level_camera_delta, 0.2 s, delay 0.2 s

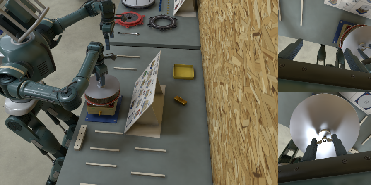R -217 987 1144, 0 100 0, 57 0 -82, 40. L -172 871 1345, 0 100 0, -10 0 -99, 110. Base. Camera 2019, -1 68 73, 100 1 0

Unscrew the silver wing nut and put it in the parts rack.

R499497499500500500490 L500500500 B500500500
